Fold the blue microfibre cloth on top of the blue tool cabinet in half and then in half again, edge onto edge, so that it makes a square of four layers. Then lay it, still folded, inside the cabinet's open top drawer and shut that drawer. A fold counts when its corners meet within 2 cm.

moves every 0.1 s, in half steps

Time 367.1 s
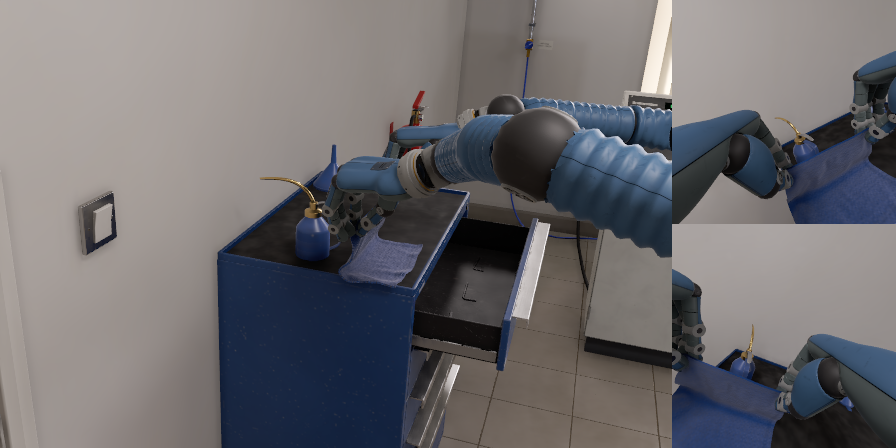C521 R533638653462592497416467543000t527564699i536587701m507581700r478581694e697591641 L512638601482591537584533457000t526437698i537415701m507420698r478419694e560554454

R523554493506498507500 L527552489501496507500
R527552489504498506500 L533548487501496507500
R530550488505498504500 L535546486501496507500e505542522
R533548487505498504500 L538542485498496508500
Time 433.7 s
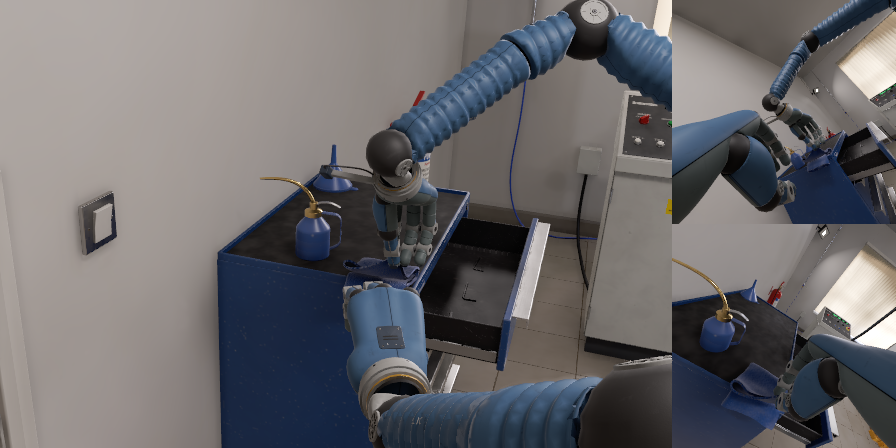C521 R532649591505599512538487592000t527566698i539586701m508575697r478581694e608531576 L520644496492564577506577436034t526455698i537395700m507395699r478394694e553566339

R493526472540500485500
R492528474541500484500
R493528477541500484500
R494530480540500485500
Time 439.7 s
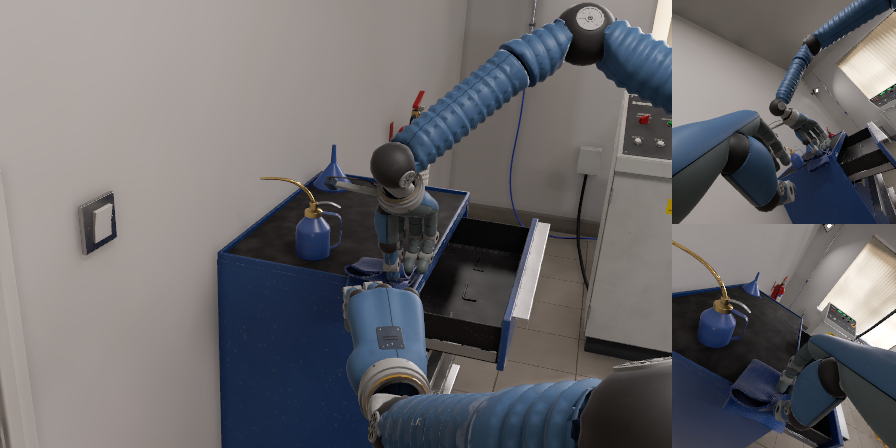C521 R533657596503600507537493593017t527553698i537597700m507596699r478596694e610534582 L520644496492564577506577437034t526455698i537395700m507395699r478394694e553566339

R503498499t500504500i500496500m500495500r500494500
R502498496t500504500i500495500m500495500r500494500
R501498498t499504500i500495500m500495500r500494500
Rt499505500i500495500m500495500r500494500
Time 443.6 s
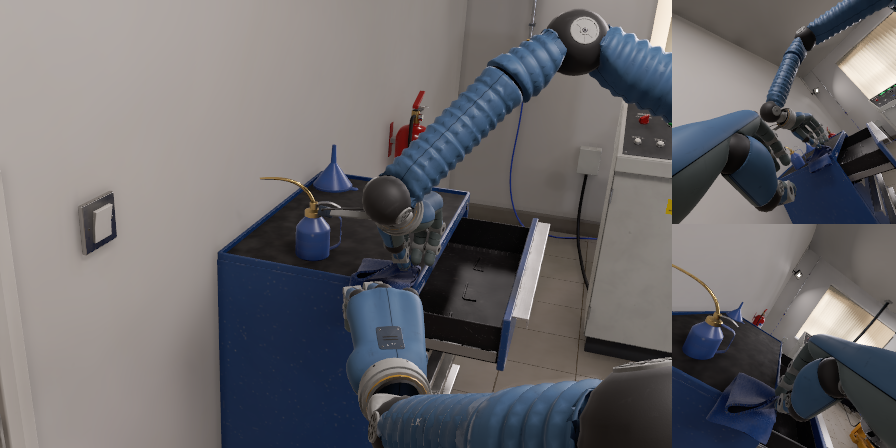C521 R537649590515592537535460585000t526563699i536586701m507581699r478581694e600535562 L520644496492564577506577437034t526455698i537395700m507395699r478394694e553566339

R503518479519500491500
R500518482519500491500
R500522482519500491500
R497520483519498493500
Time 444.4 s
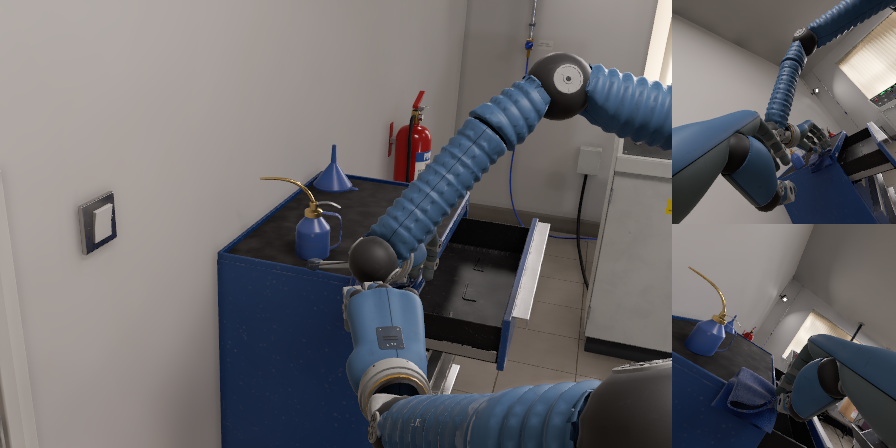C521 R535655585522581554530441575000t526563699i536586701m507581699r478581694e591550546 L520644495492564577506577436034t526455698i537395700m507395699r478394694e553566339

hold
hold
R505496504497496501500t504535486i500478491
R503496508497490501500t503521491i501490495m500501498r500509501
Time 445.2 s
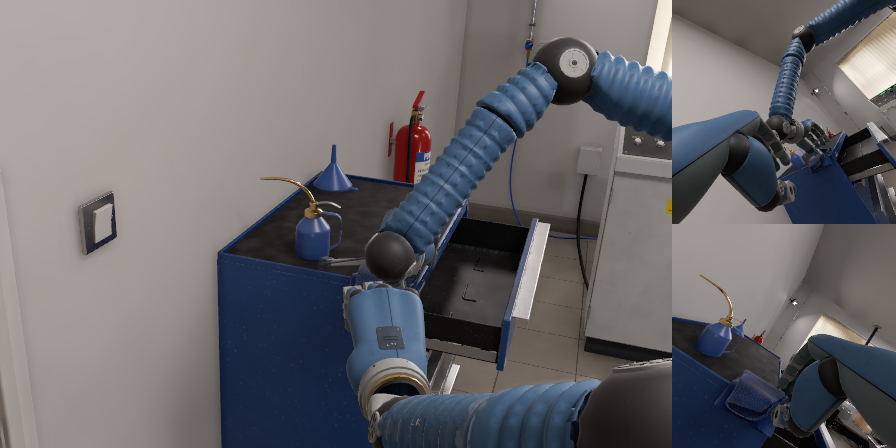C521 R535655587516583554522444580049t527537698i537612700m507612700r478613695e593545549 L520644496492564577506577437034t526455698i537395700m507395699r478394694e553566339

R505494509495486502500t500491500i500509499m500506499
R504492511496486500500t500499500e507482508
R504492511493486501500t500501500e507482508
R504494511494486499500i500499500e508484511
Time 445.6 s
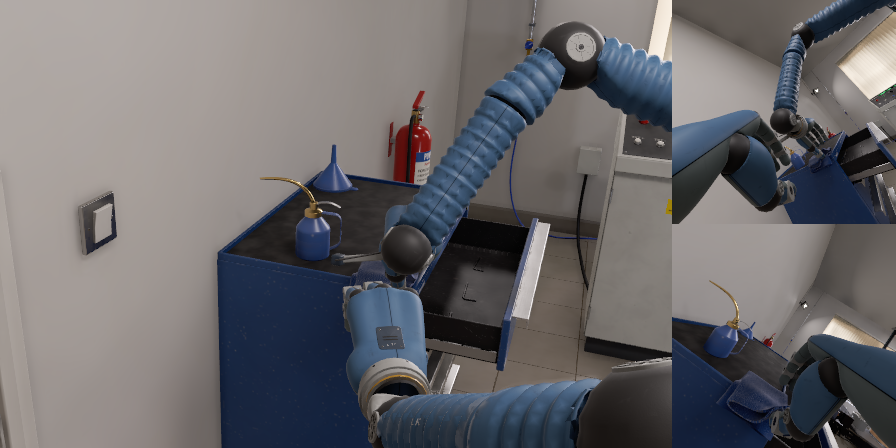C521 R535654589510584553515446583057t527533698i537616700m507616699r478616694e596539551 L520644496492564577506577437034t526455698i537395700m507395699r478394694e553566340

R504494511495486502500
R504494511495486502500
R504492511495486502500
R504494511496486500500
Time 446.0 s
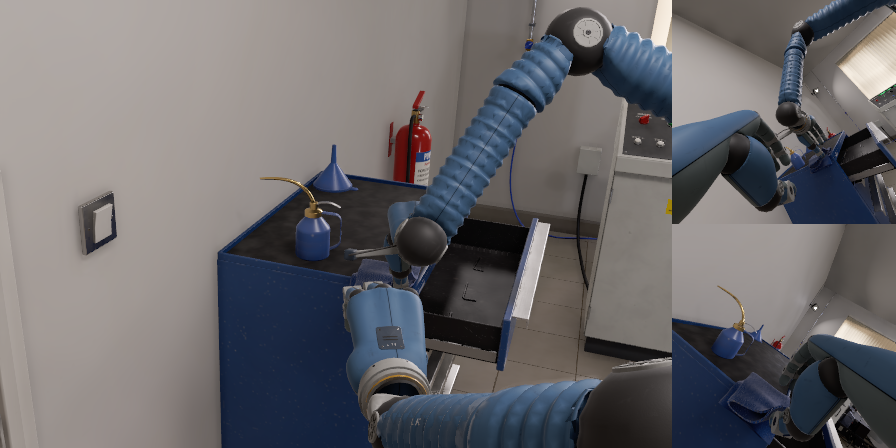C521 R535654590505586550508449586057t527533698i537615700m507616699r478616694e599533554 L520644496492564577506577437034t526455698i537395700m507395699r478394694e553566340

R505494509496486500500
R504494511496486500500
R504494511495486502500
R504494511493486501500
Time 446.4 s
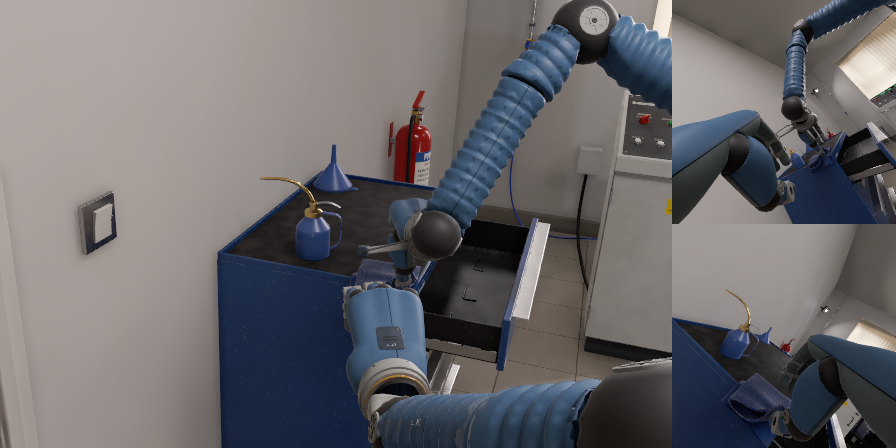C521 R535653592500588548500452588057t527533698i537615700m507616699r478616694e602529557 L520644496492564577506577437034t526455698i537395700m507395699r478394694e553566340

R504494511488488501500
R501496512481488498500
R500496515471488495500
R497498516463486494500
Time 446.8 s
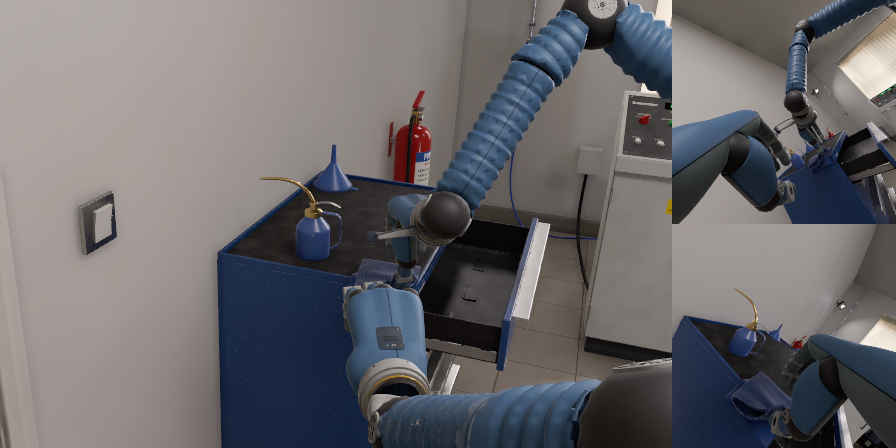C521 R534653593498593537492463592057t527533698i537615700m507616699r478616694e607524565 L520644495492564577506577437034t526455698i537395700m507395699r478394694e553566340

R498500519458486491500
R496500518457484493500
R496500518457484493500
R496500518457484493500
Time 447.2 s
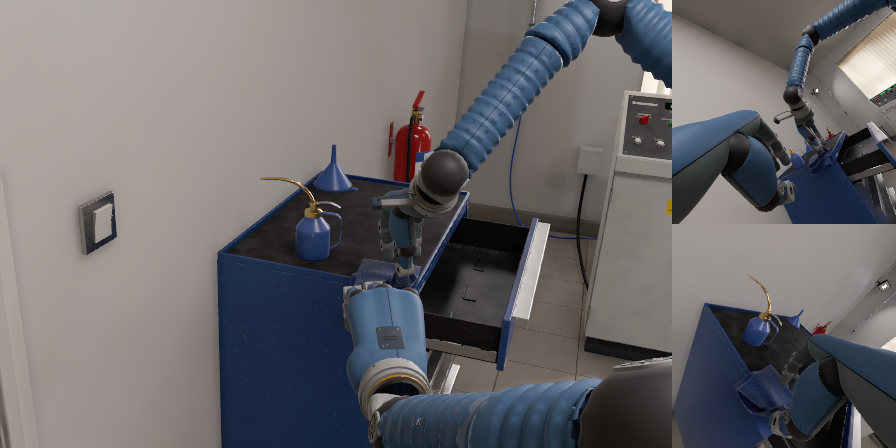C521 R533655594501599512481488598057t527533698i537615700m507616699r478616694e618521582 L520644496492564577506577437034t526455698i537395700m507395699r478394694e553567339

R496500518457486493500
R496502518457486493500
R496504518457486493500
R495504515460486495500
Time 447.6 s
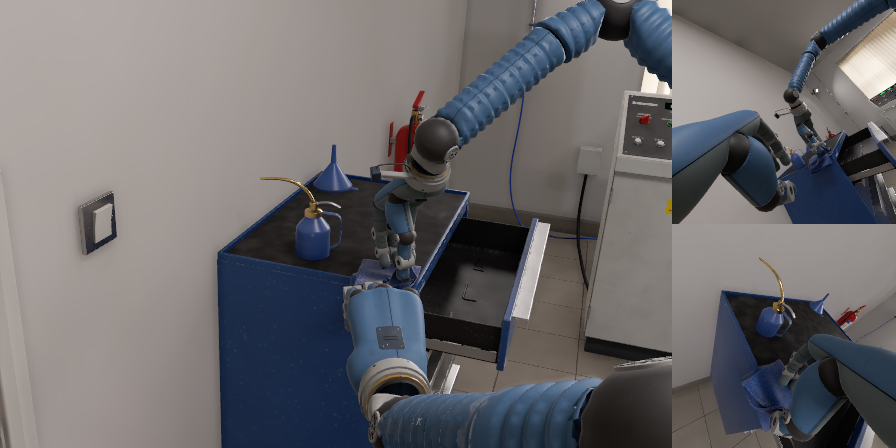C521 R532656596507599486473515595057t527533698i537615700m507616699r478616694e628524598 L520644496492564577506577437034t526455698i537395700m507395699r478394694e553567339

R496502514469490496500
R498500510478494501500
R500500504488498501500
hold
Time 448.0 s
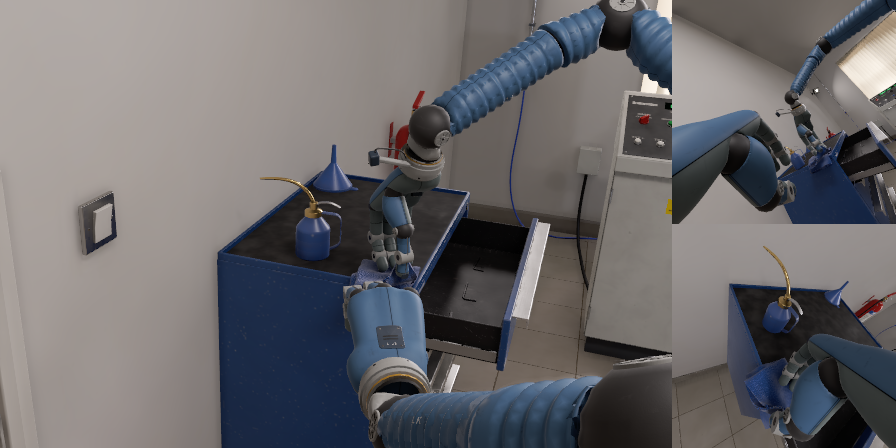C521 R532656597509596473469528591057t527533698i537615700m507616699r478616694e634530607 L520644496492564577506577436034t526455698i537395700m507395699r478394694e553567339

hold
R503496499
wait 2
R503498499
R504500497
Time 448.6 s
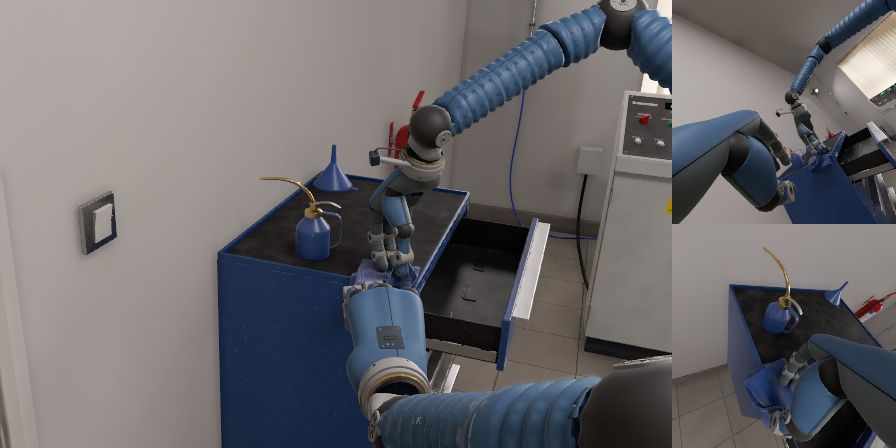C521 R532656597508596474469527591057t527533698i537615700m507616699r478616694e634530607 L520644496492564577506577436034t526455698i537395700m507395699r478394694e553566339

R504502497
R504502497
R503502499
R503502499
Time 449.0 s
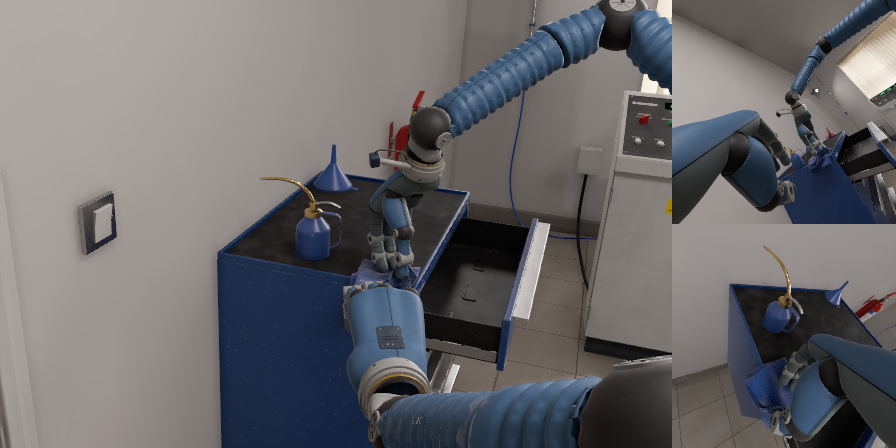C521 R532657596508596474469527591057t527533698i537615700m507616699r478616694e634530607 L520644496492564577506577436034t526455698i537395700m507395699r478394694e553566339

hold
R504500497
R504500497i500501500
hold
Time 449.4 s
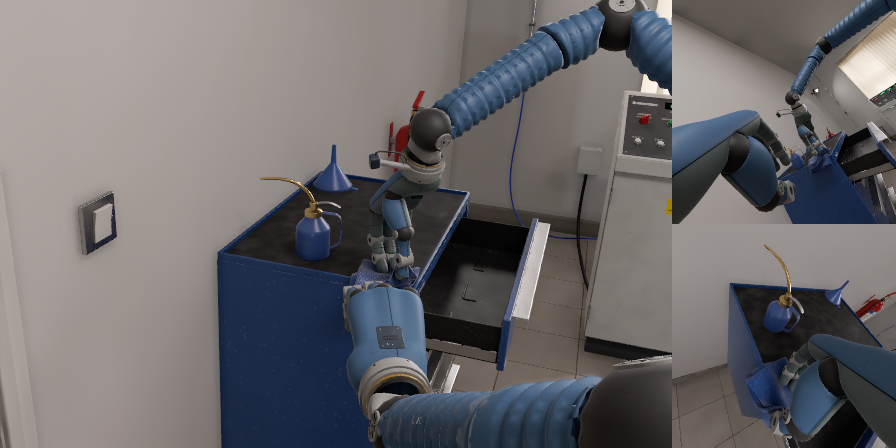C521 R532657596508596474469527591057t527533698i537615700m507616699r478616694e633530607 L520644496492564577506577436034t526455698i537395700m507395699r478394694e553566339

R503500499
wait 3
R504500500
hold
hold
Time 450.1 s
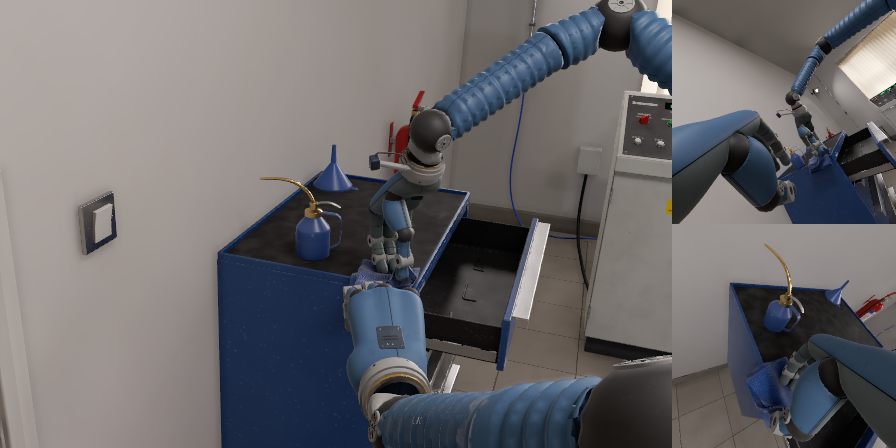C521 R532658596508596474469527591057t527533698i537616700m507616699r478616694e633530607 L520644496492564577506577436034t526455698i537395700m507395699r478394694e553566339

hold
R504500497i501500501
R502500501m500499501
R502500505498502499500
R502500510498504499500
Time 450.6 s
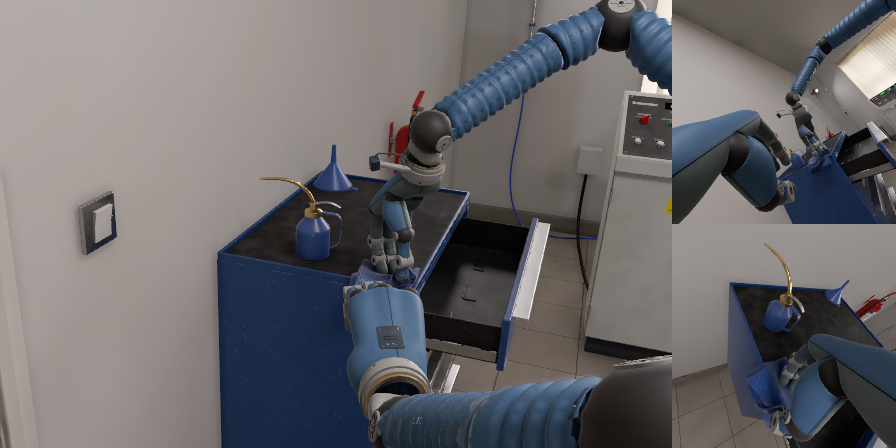C521 R532658596508596474469527591056t527533698i538615700m507615700r478616694e633531607 L520644496492564577506577436034t526455698i537395700m507395699r478394694e553566339

R503502512498506499500i500501500
R502502514500506500500m500501500
R501502516500506500500i499502500
R502502514500506500500i499503500m500502500
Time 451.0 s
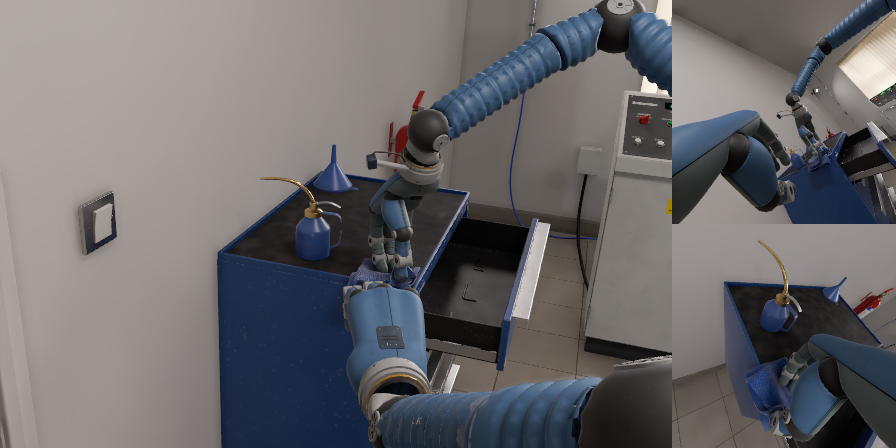C521 R532659598508596473473528592055t527533698i537614700m507614700r478616694e633531608 L520644496492564577506577436034t526455698i537395700m507395699r478394694e553566339

R502504514500506500500
R502504514500506500500
R502502514500506500500i500503500m500503500
R501502512
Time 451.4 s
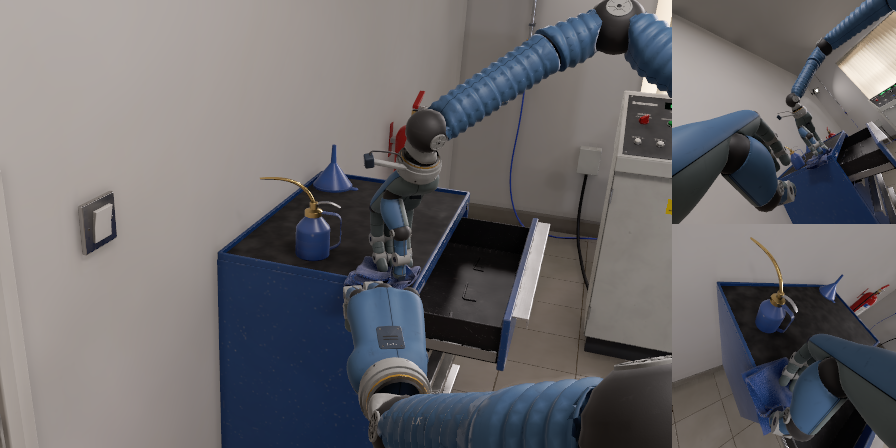C521 R531659601507596473476528593055t527533698i537614700m507615699r478616694e633532608 L520644496492564577506577436034t526455698i537395700m507395699r478394694e553566339

Ri500504500
hold
hold
Rm500503501
Rt498489500
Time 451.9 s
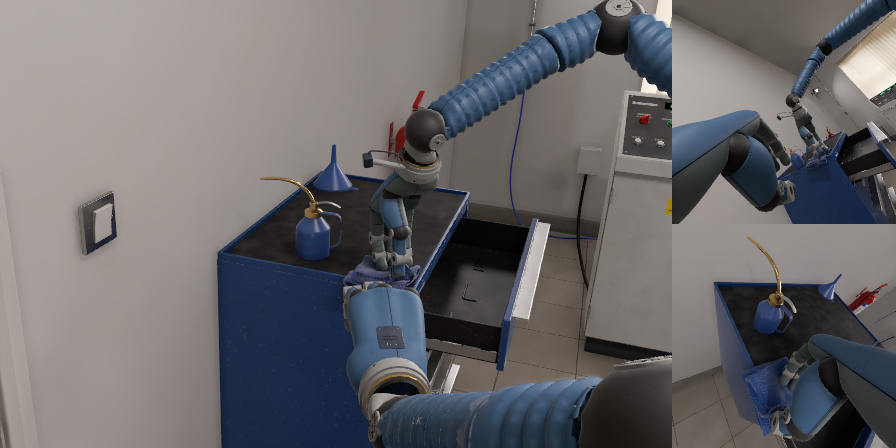C521 R531659602507596473477528593056t527533698i537615699m507615699r478616694e633532608 L520644496492564577506577437034t526455698i537395700m507395699r478394694e553566340

Rt495474500
Rt495482502
Rt497488502
Rt498491501
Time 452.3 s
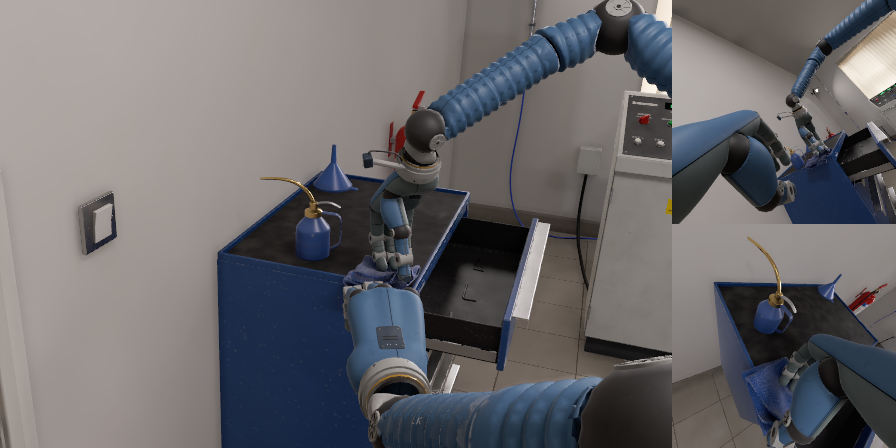C521 R531659602507596473477528593079t522510700i537615699m507615699r478616694e633532608 L520644496492564577506577437034t526455698i537395700m507395699r478394694e553566340

Rt498485499
Rt497483498
Rt497484497
Rt498487497
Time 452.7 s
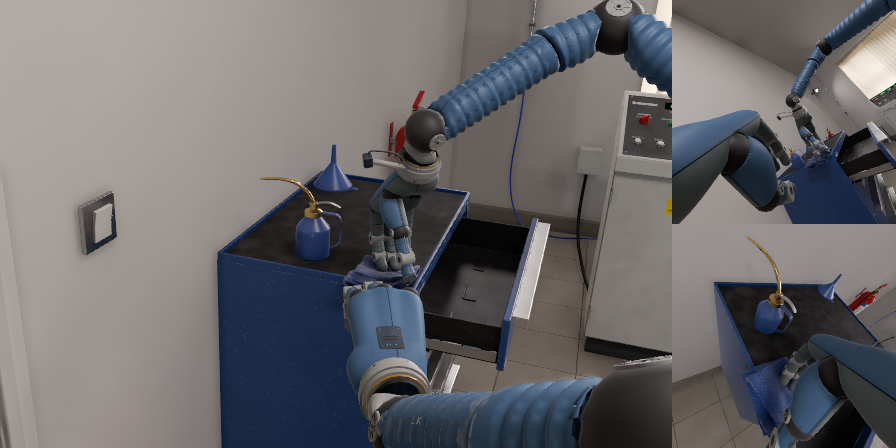C521 R531659602507596473477528593100t518490698i537615699m507615699r478616694e633532608 L520644496492564577506577437034t526455698i537395700m507395699r478394694e553566340

hold
hold
hold
hold
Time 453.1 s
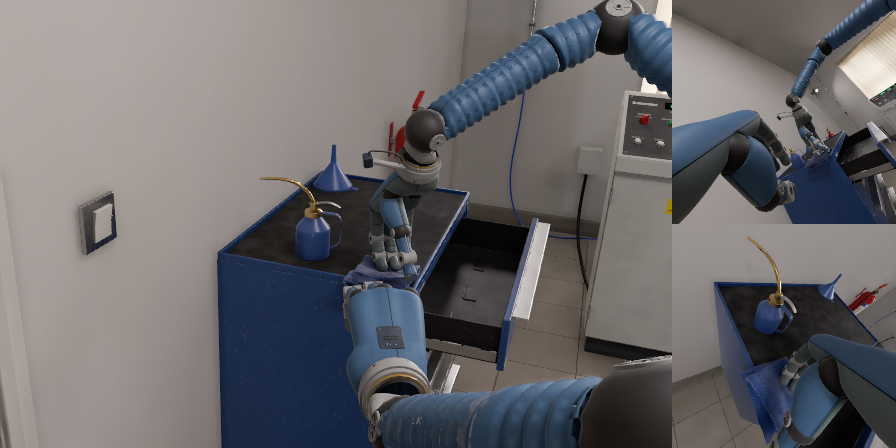C521 R531659602507596473477528593105t518484696i537615699m507615699r478616694e633532608 L520644496492564577506577437034t526455698i537395700m507395699r478394694e553566340

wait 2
R502488501
R504480502
R504470502
R504468502
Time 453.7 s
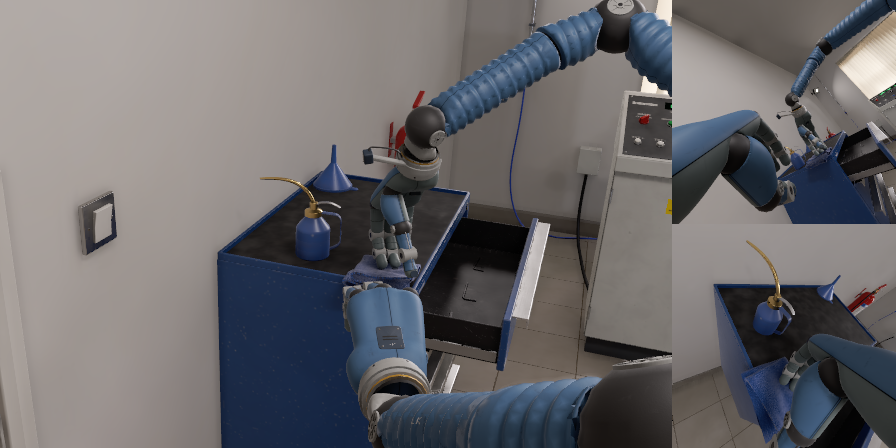C521 R531657602507596473477528593108t518484696i537618699m507618700r478616694e634531608 L520644496492564577506577436034t526455698i537395700m507395699r478394694e553566339

R503464499
R503466499
hold
R502488501
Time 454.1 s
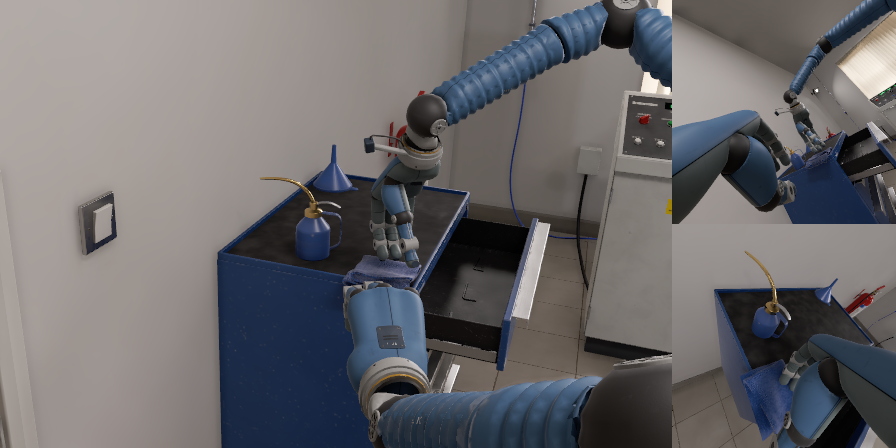C521 R531652602506596473477528593108t518484696i537618700m507618700r478616694e635529608 L520644496492564577506577436034t526455698i537395700m507395699r478394694e553566339

hold
hold
hold
R505492494506504501500 L502496490
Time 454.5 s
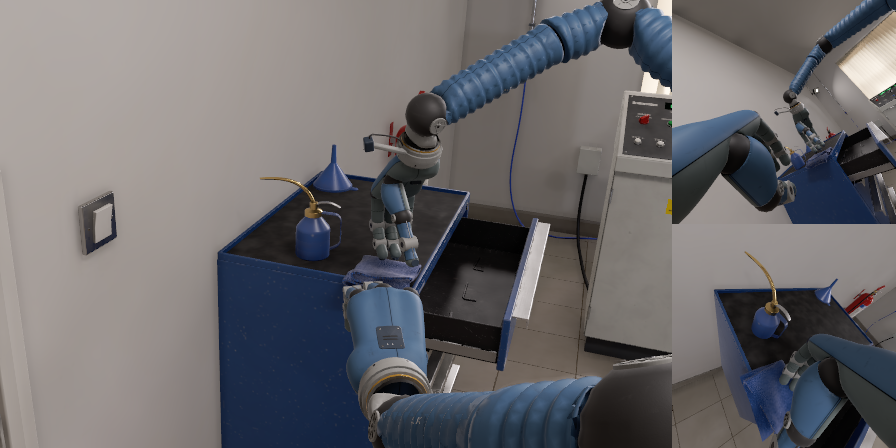C521 R531652602507596473477528593108t518484696i537618700m507618700r478616694e635529608 L520644496492564577506577436034t526455698i537395700m507395699r478394694e553566339

R506488487514510502500 L501496483
R507480479524516505500 L498496475
R509478471531520504500 L497498472
R507476466536524503500 L498498471
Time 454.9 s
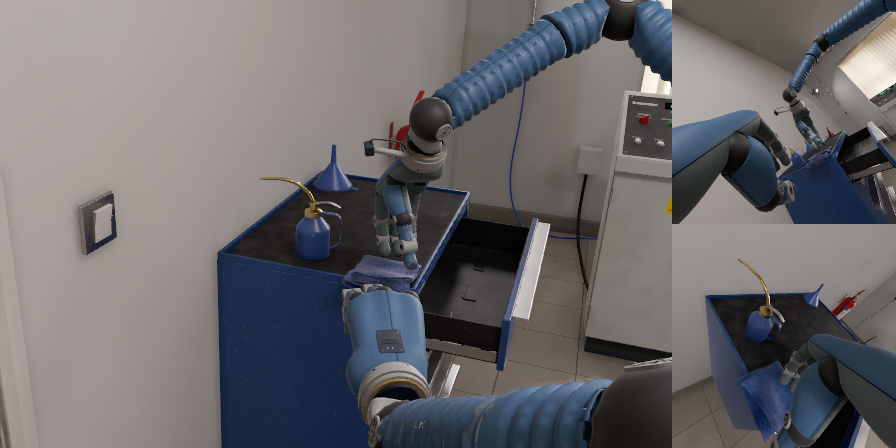C521 R532650600502599483484517597108t518484696i537618700m507618700r478616694e632524601 L519644492492564577506577437034t526455698i537395700m507395699r478394694e555566337

R509482462539524503500 L498498471
R506490459541524502500 L496498471
R507496457541522497500 L497496472
R506504454542522495500 L496496471
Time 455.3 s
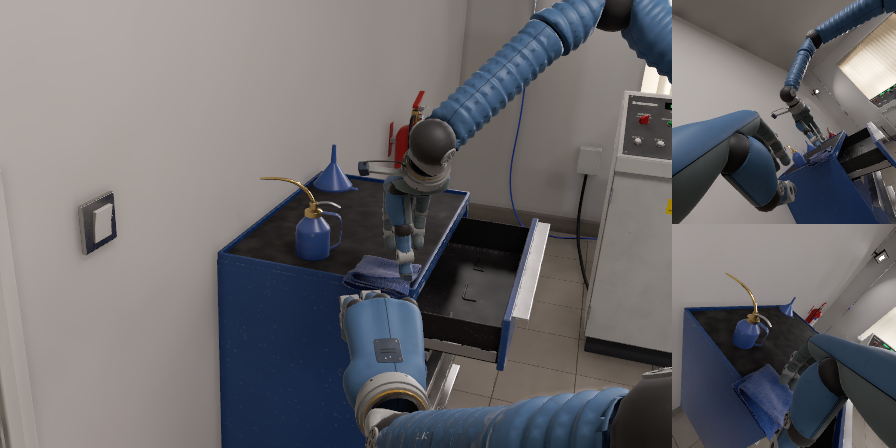C521 R533648595500600507499493600108t518484696i537618700m507618700r478616694e621519584 L518644487492563577506577437034t526455698i537395700m507395699r478394694e556564335

R505510452540522494500 L497498472
R505514452542522495500 L497496472
R505518452541520493500 L499498473e505496494
R505518452543520493500 L499498473e505498494
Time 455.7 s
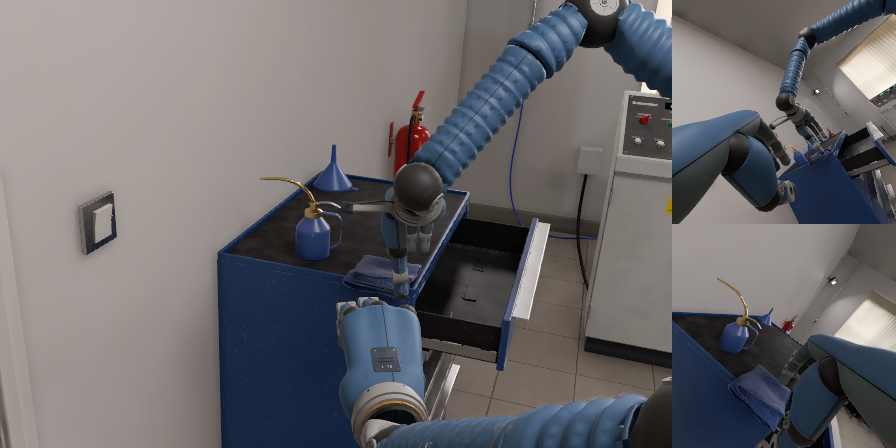C521 R533649588505595531512468594108t518484696i537618700m507618700r478616694e606525562 L517644482492564577506577437034t526455698i537395700m507395699r478394694e558563332

R505520452541520493500 L499498473e502502496
R504524453542520495500 L497494474e501498498
R500528458541518493500 L497496474
R500538462539516492500 L498498475
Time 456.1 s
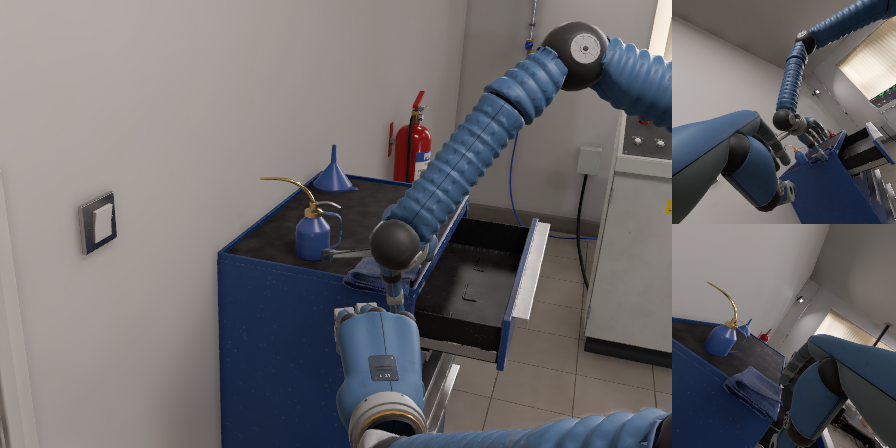C521 R534653581515584553522445581108t518484696i537618700m507618700r478616694e594541543 L516644477492563577506577437034t526455698i537395700m507395699r478394694e560563329

R496538470537512491500 L499498478
R499532478530508492500 L500496480
R500524485522504495500 L501496483
R503514493
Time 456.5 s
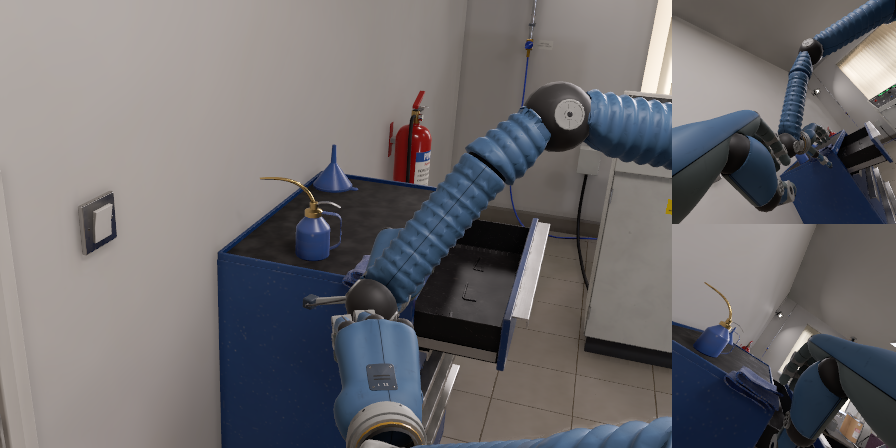C521 R533658577524571566524429567108t518484696i537618700m507618700r478616694e588561531 L516644473492564577506577437034t526455698i537395700m507395699r478394694e562562327

R504506497504498500500
hold
hold
L502498501
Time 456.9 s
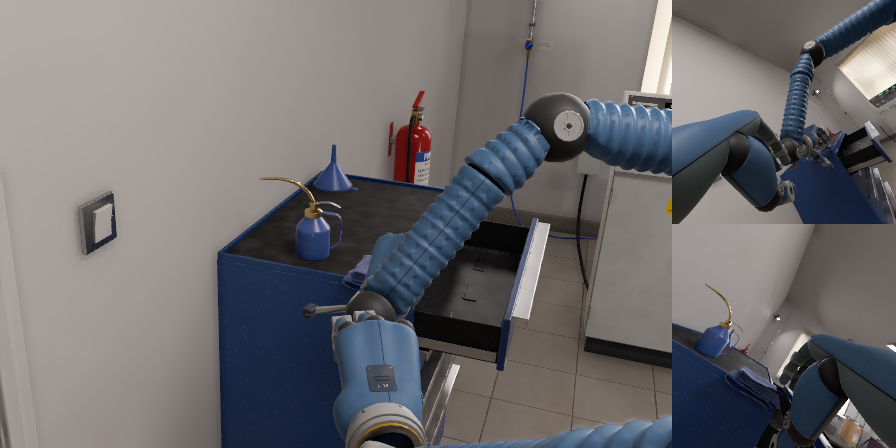C521 R533659577524569568523428565108t518484696i537618700m507618700r478616694e587563529 L516644472492564577506577437034t526455698i537395700m507395699r478394694e562562326

hold
hold
hold
L503496504
hold
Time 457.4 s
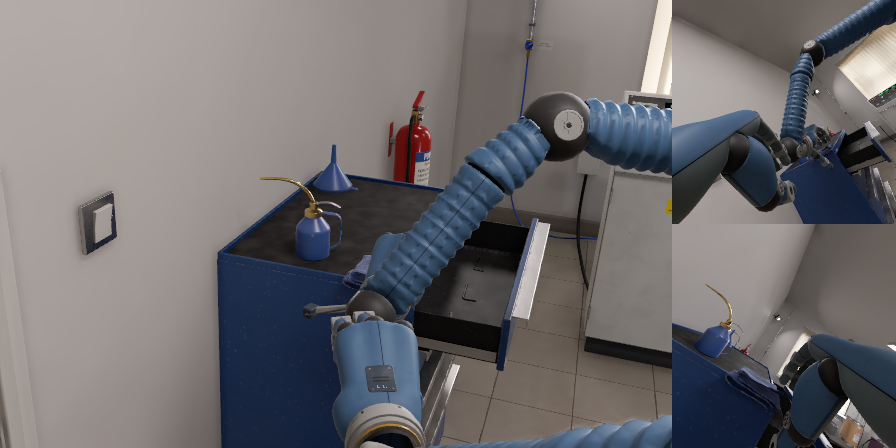C521 R533659577524569568523428565108t518484696i537618700m507618700r478616694e587563529 L516644472492564577506577437034t526455698i537395700m507395699r478394694e562562327

hold
hold
Rt517508502i500512500m500510500r500510500
Rt519517504i500514501m500514503r501514502
Rt518530506i500513501m501514503r501514501
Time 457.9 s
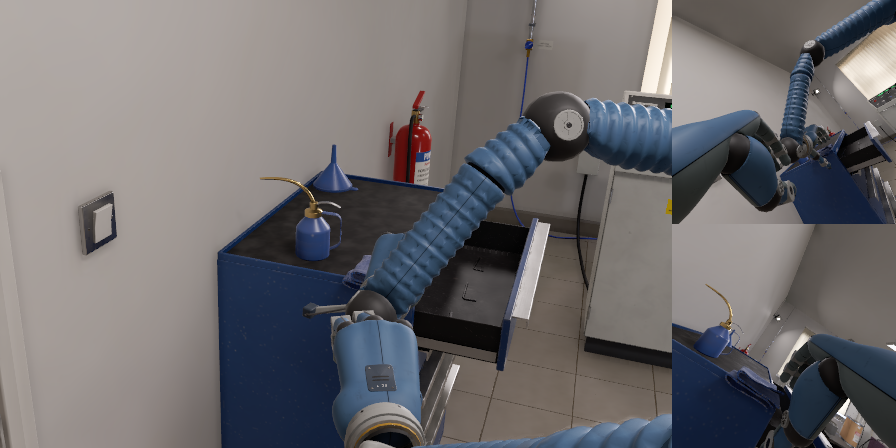C521 R533659577524569568523428565109t532492698i537628700m507627701r478625694e587563529 L515644472492564577506577437034t526455698i537395700m507395699r478394694e562562327

Rt515527504i500507501m500514502r501514501
Rt514527502i500506501m500514501r500514500
Rt513528499i500506500m500513500r500514500
Rt511525498i500506500m500512499r500514499
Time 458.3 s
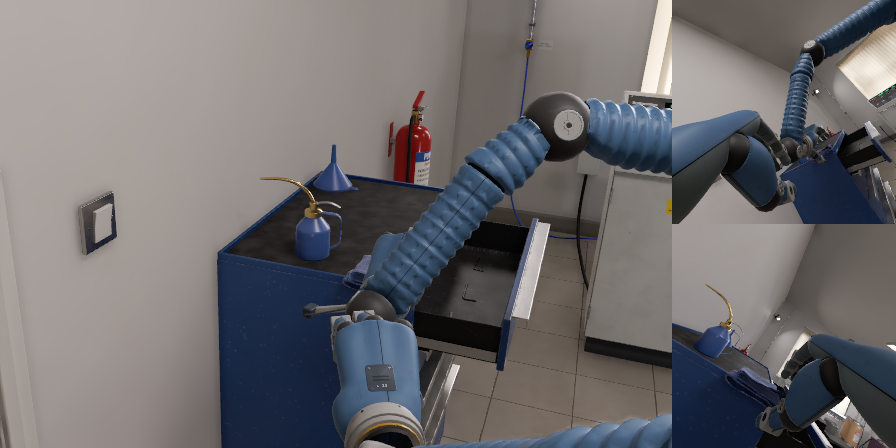C521 R533659577524569568523428565087t550528702i537638701m507645703r479643695e587563529 L515644472492564577506577437034t526455698i537395700m507395699r478394694e562562327

Rt507519497i500505500m500511498r499514499
Rt504512498m500511498r499513498
Rt501508499i500503501m500511498r499510499
Rt501506498m500508498r500507499
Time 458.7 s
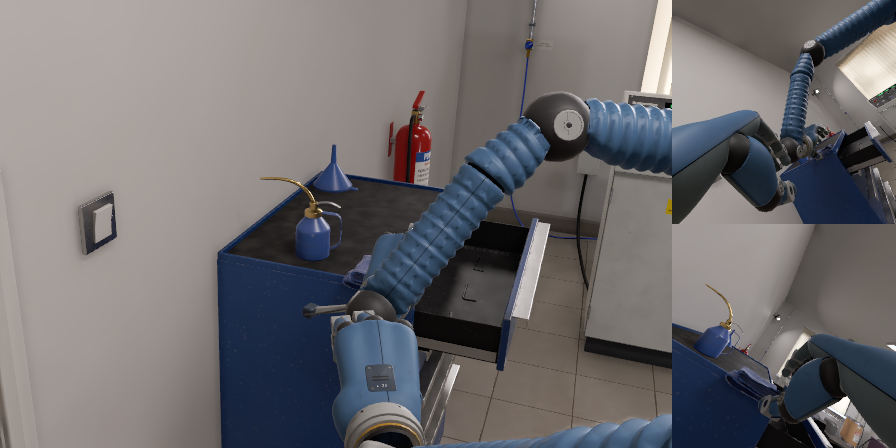C521 R533659577524569568523428565077t557549699i537643701m507659701r478660694e587563529 L515644472492564577506577437034t526455698i537395700m507395699r478394694e562562327

Rt500503499i500503500r500504500
Rt500502499i500505500
R504500502t500502499i500505500
R506512505503500499500i500504500
